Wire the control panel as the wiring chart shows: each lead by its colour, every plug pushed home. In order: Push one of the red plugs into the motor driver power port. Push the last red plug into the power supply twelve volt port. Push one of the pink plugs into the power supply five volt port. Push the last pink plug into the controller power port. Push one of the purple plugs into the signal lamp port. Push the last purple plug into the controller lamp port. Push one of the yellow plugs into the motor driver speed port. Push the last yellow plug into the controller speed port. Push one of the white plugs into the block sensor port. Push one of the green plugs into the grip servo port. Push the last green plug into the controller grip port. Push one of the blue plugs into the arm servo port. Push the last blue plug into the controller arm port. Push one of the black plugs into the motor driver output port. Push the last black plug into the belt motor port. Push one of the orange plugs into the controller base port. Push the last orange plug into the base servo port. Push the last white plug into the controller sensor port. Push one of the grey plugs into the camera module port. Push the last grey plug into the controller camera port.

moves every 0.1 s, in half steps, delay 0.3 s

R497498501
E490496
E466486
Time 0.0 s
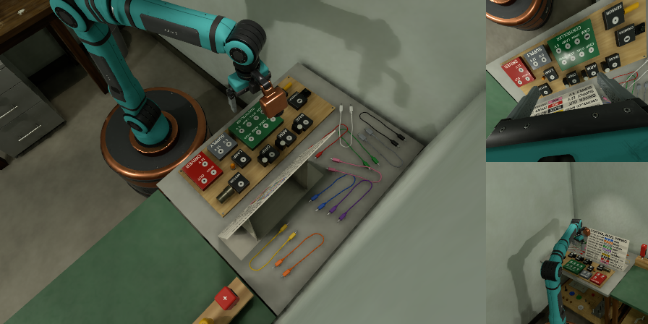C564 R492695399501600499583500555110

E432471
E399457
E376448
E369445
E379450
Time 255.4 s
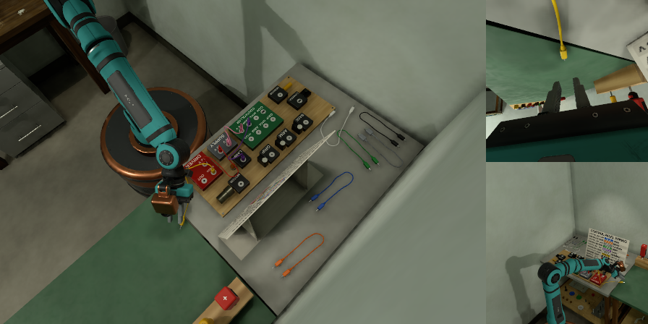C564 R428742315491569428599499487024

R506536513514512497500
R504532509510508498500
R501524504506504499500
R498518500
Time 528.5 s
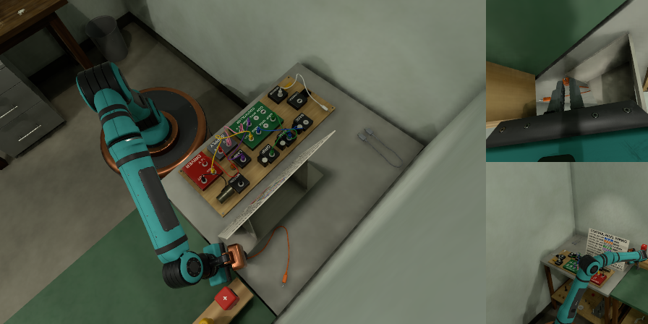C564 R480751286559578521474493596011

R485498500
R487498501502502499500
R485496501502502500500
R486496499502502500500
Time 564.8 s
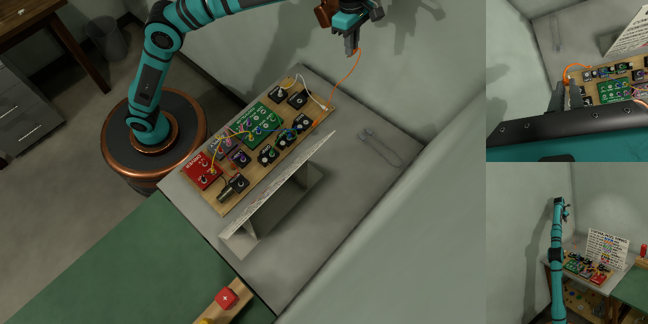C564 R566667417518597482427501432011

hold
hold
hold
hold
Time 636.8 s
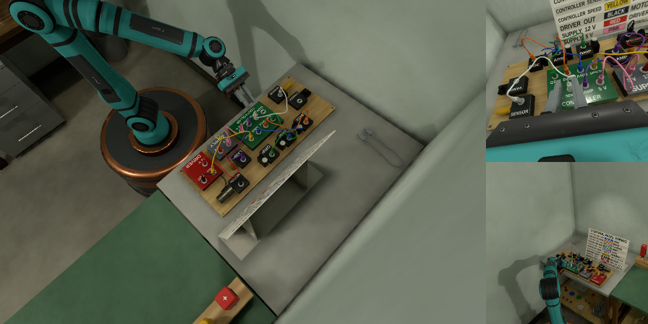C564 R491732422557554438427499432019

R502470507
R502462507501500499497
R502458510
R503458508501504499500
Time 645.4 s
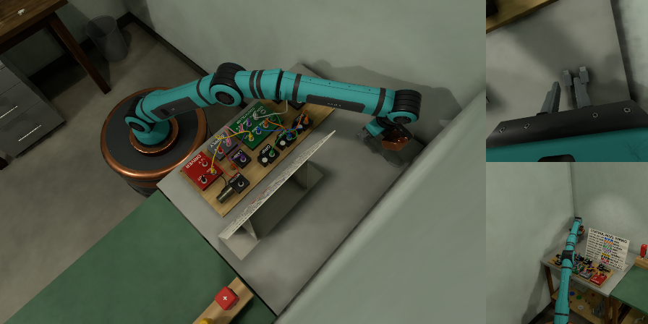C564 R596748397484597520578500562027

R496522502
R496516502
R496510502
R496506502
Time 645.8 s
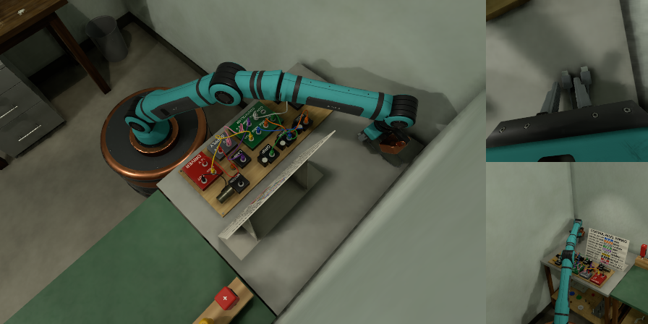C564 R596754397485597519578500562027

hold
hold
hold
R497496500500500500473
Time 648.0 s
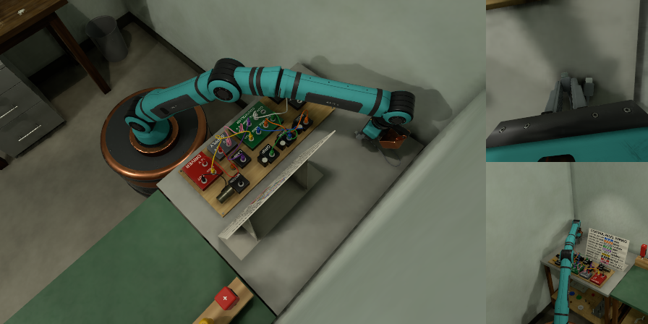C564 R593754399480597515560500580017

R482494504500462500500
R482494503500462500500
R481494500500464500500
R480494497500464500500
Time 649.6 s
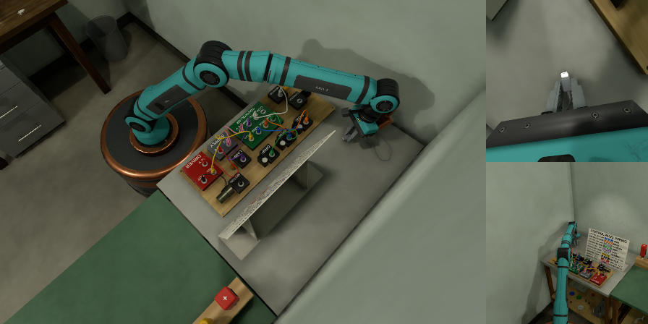C564 R581754396476597493469499595017

R482496479498462499500
R482496477500462500500
R482496474500464500500
R480496474500464500500
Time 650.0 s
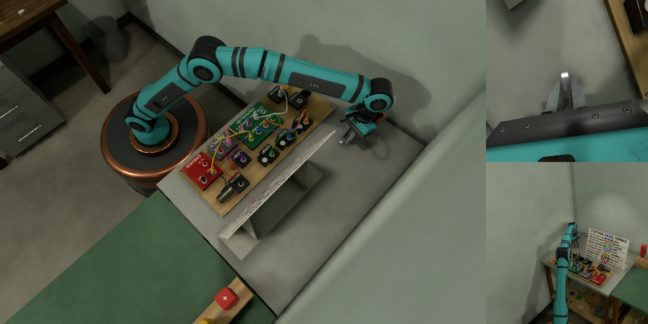C564 R578753393479597487447499585017

R482498472500464500500
R481496471500464500500
R481496469499466498500
R480498467499468498500
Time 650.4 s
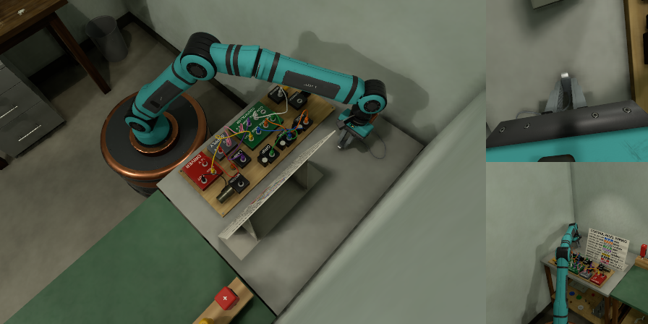C564 R575754389482597482428499570017

R480500463500472500500
R478502457500478500500
R477502453500482500500
R477504455500484500500
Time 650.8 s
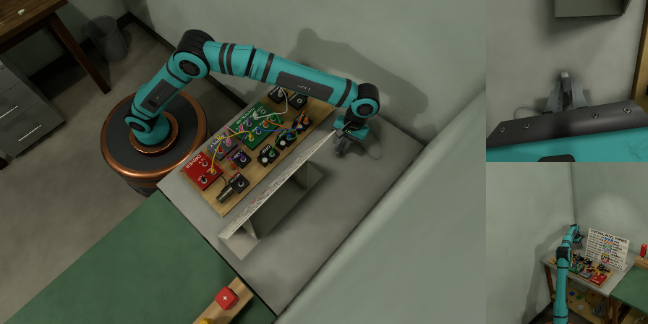C564 R572754383487597479415500552017

R483504464500486500500
R488504473
R492504480500496500500
R494502490
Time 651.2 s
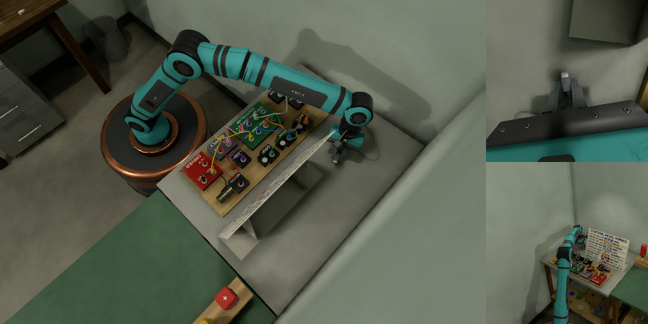C564 R568755376489597478409499542017

R496502495
hold
hold
hold
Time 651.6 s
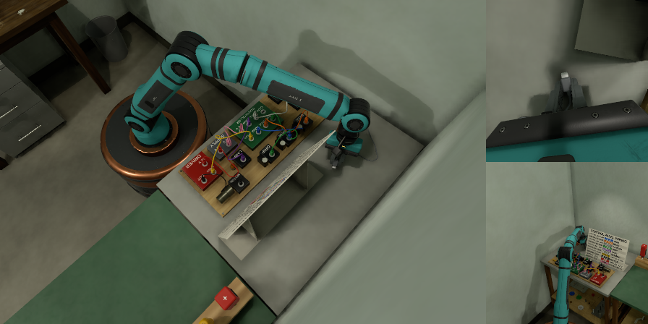C564 R566756371490597477407499537017

R498498501500498500517
hold
hold
hold
hold
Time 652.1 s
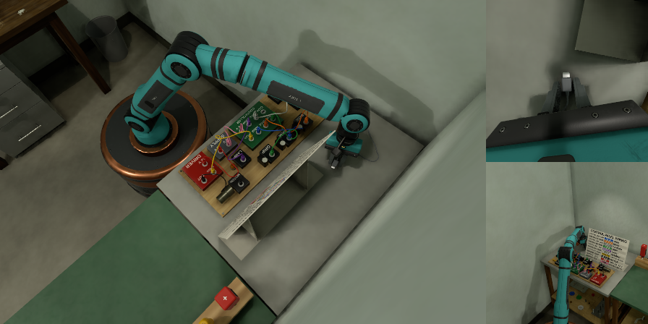C564 R566756370490597477407499536033

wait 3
R497498499500506500500
R497498499500510500500
R497498499499520498500
R497496499499526498500
R497496499500532500500
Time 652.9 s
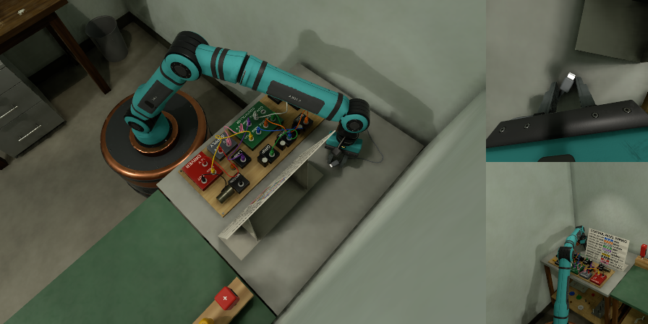C564 R566756370490597477407499537034

R497496499500534500500
R498496501500536500500
R498496501500536500503
R498496501500536500500
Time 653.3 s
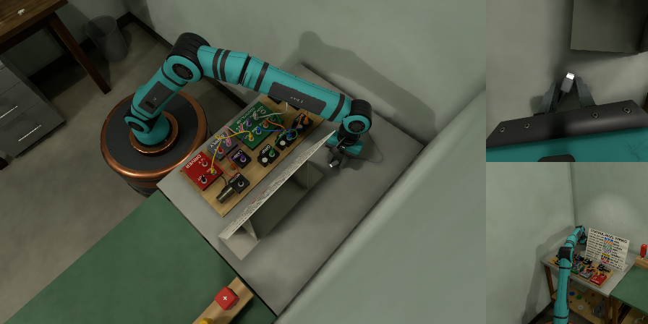C564 R566756370487597479413500550034

R497496500500536500496
R497496500500536500500
R497496500500532500500
R497496500500526500500
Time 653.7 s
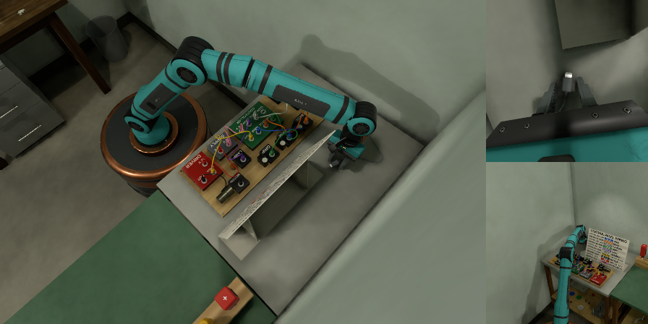C564 R567756370483597482427500568037

R497496500498518499500
hold
hold
hold
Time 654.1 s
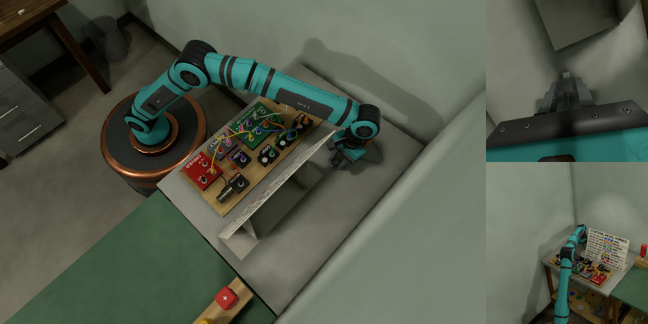C564 R566756370480597486441500581033

R497496501500500500467
hold
hold
hold
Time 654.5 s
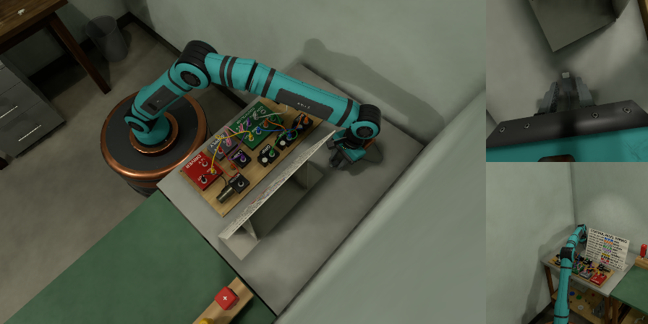C564 R566756370479597486446500584033

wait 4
R498496499499496502500
R499496494499490502500
R502496489498480503500
R503494485498472503500
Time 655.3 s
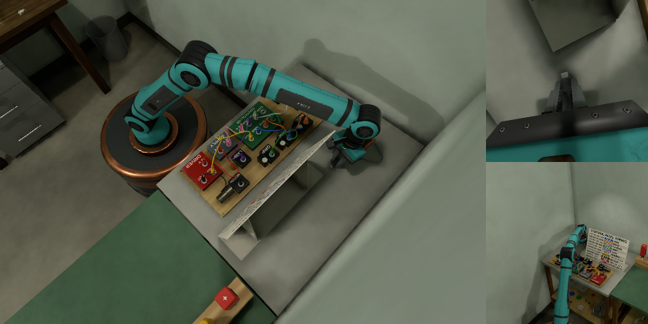C564 R566756370479597486446500584017

R505494484495466504500
R504492483493464505500
R505492483493464505500
R506492480494464506500
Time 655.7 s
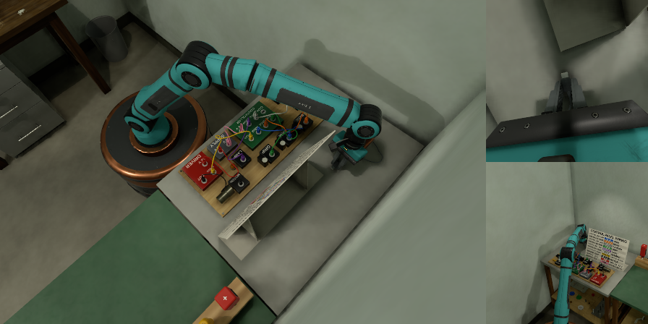C564 R567756368479596482435500576017

R506494479494464505500
R507494477494464505500
R508494470491464504500
R511492460489464505500
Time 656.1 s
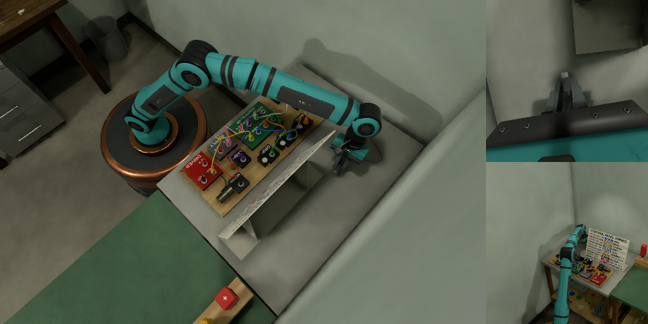C564 R568755365481595474420500560017

R513492452485466506500
R516492449485468505500
R512492450484470504500
R507494453486472503500
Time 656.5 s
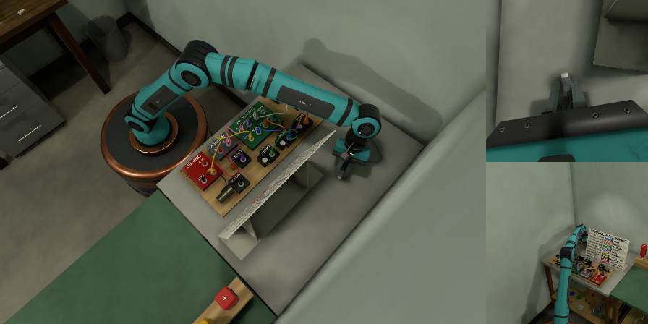C564 R570755359485592465408500540017

R503496468494484502500
R502498483501498498500
R504500501509514496500
R505502513513524495500
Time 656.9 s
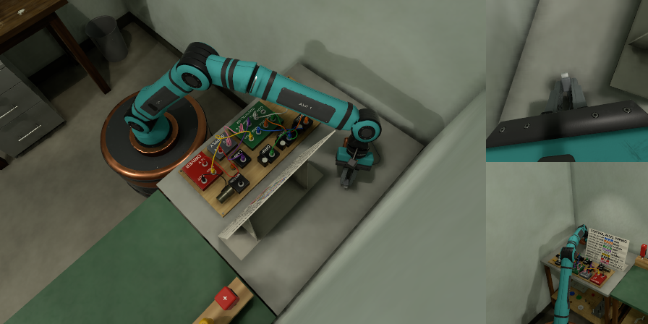C564 R573754350490588455402500522017

R507502521515530494500
R507502523517532493500
R506502523517532494500
R506502521515530494500
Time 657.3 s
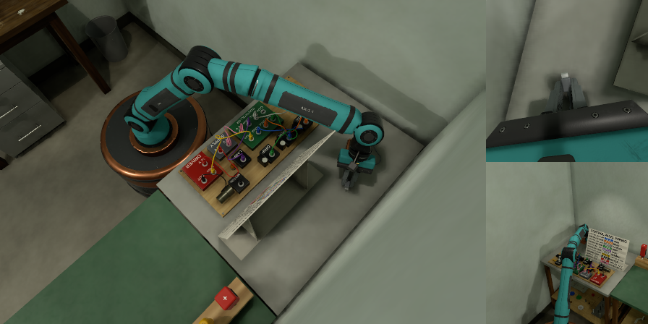C564 R574755350488591461405500531017

R505502515514524496500
R503498510510518497500
R500498504
hold
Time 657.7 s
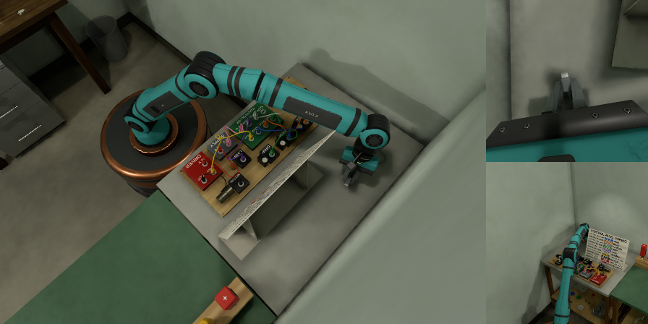C564 R576756354485595472413500549017

hold
hold
R496496500499500498515
hold
hold
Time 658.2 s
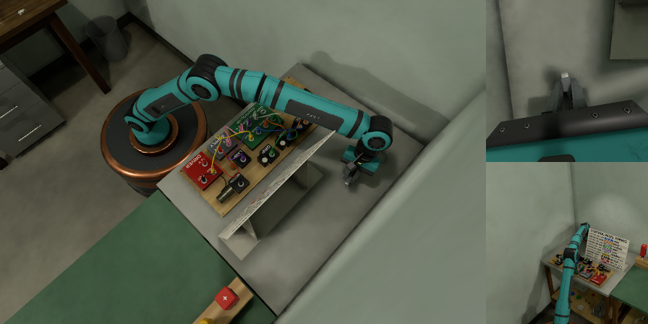C564 R576756355484596477416499554017

hold
hold
hold
R499492503500500500475
R500486504500500500484
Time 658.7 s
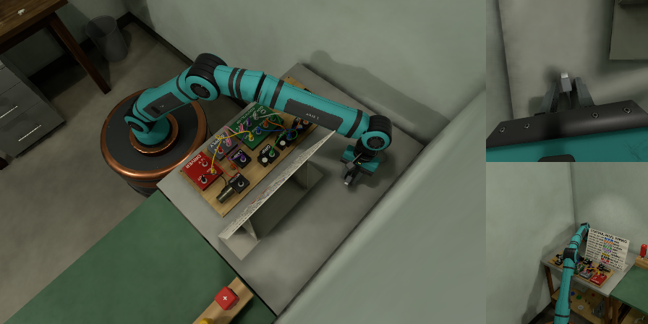C564 R576756355485596476416500554032

R503478508
R503470512500500500510
R502466515
R504466517500500500505
R501472513
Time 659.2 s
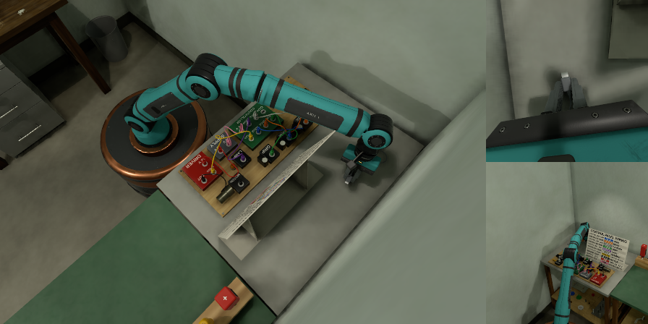C564 R576755355484596476416500554018

R501480509
R500488504
R498492501
hold
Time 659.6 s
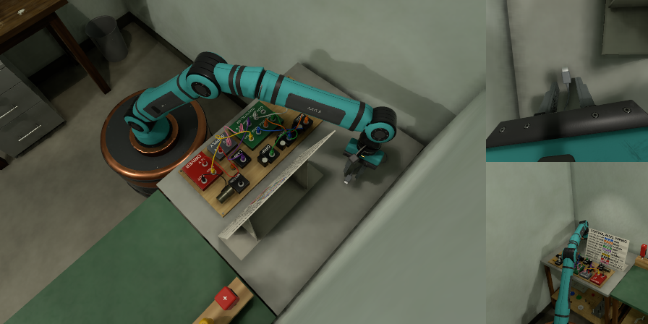C564 R577749358484596476416499554033

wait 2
R497496502499502498500
R497496502499506498500
R498494504496514498500
R498494504493520497503
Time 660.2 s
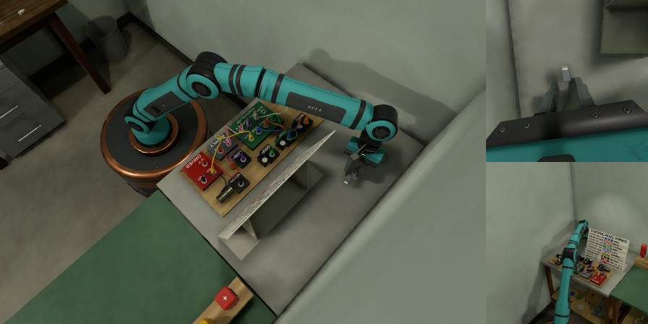C564 R578748358484596476416499554033

R497492507491528497500
R496490508489534496500
R495490509489538493496
R494492508488538492500
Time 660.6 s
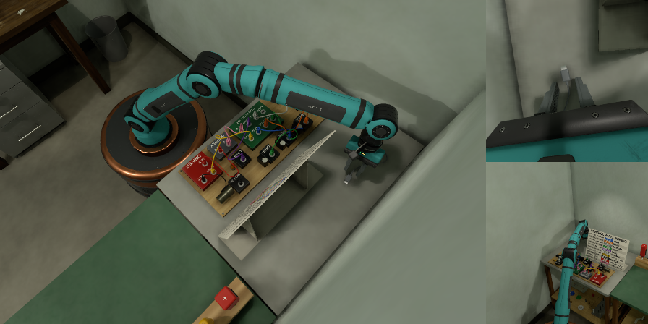C564 R578748359484596475420502560033

R494490509487538493500
R495490509485538493500
R496492509486538492500
R493490510486538493500
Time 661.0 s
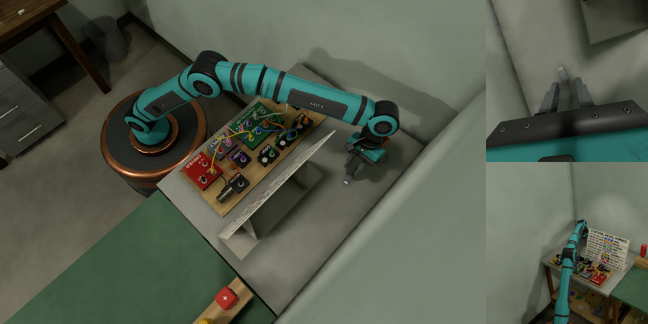C564 R577747360481595473433508574032

R495490509486538492503
R496490509486538493500
R494492508484538491496
R495490509484538490495
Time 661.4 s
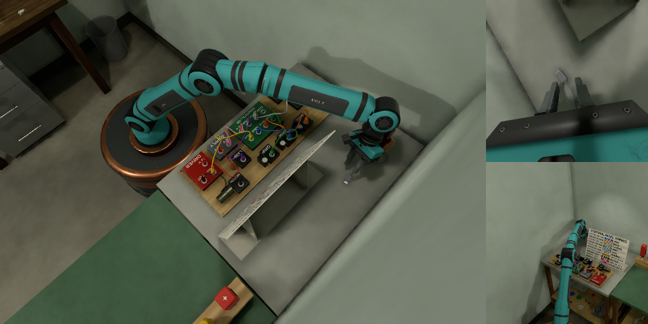C564 R577746361479593470453517587032

R495490509484538489500
R496490507484538490500
R495494507483538491500
R496494506483536491500
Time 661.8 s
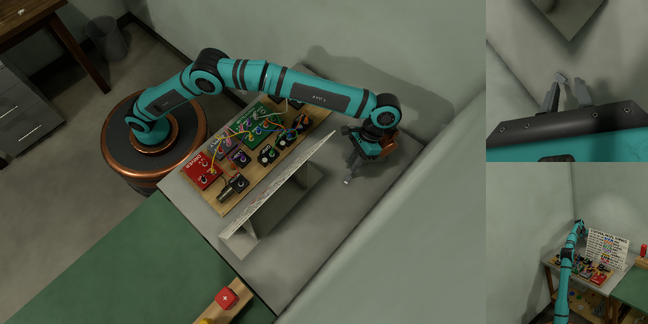C564 R576745363475591466480529594030

R496494504482536490500
R496494502483536489500
R496494502483536488500
R496496501482536489503
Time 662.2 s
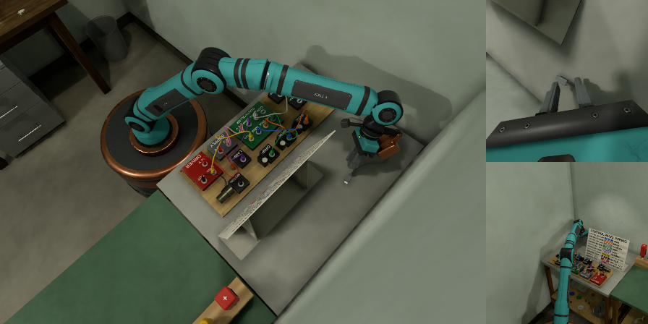C564 R576744365472589463505539592030

R496494501481536489500
R497496499482536489500
R497496499482534488496
R497496499482534487500
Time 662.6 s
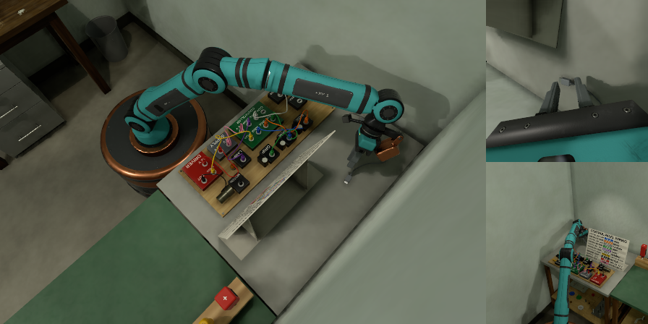C564 R576744365470587460528548583031

R496496500480534486500
R496494501481536487500
R497496500481534487500
R499496499480534486500
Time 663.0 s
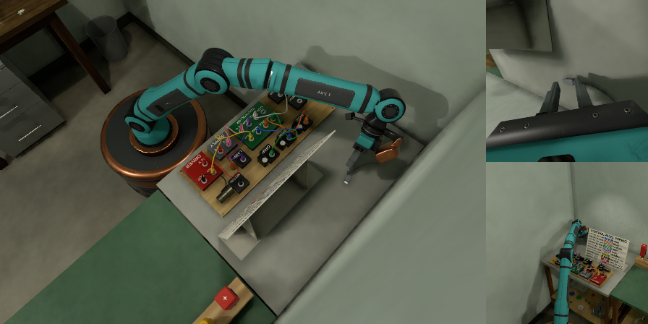C564 R576744365467584457549554569029

R497496500479534487500
R496494499478534486500
R496496500478532487500
R496496498479532485500
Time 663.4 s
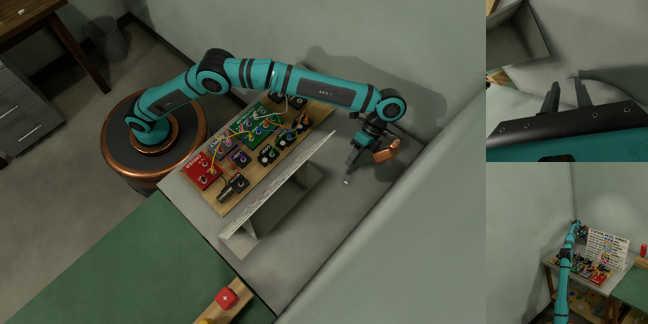C564 R576744365464582455567556549029

R499498497480532485500
R499500496480532485500
R499502494479532485500
R497502491478532484500
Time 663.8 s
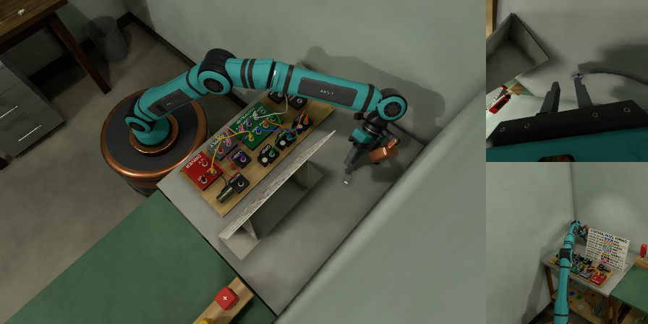C564 R576743364462579452580555525029

R497504490477532484500
R498504490476532484500
R499504490477532483500
R499502490478530483500
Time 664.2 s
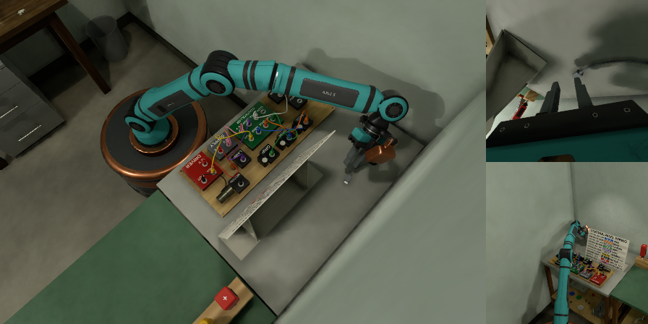C564 R576744363459576450588548501029

R498502488476530482500
R497504490477530483500
R499504490475530483500
R500504489476528483500
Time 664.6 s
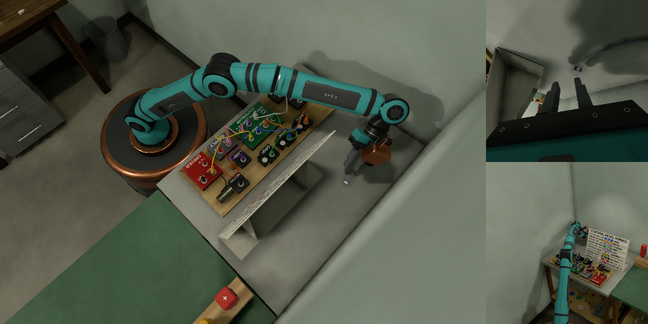C564 R576745361457573448590539479029

R498504490476528482500
R498504492477528482500
R498502492479526484500
R499502491481522486500
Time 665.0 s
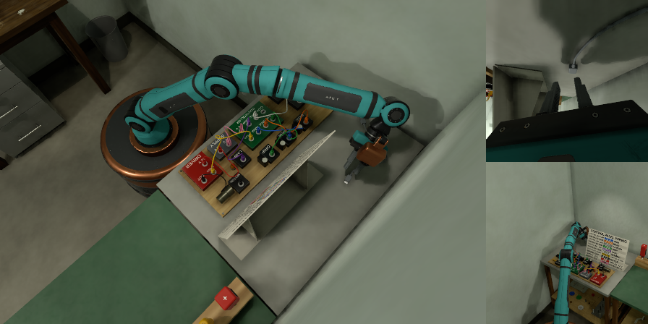C564 R577747359454570445587522455029

R499502491485516489500
R500502493490510493500
R499500496495506497500
hold
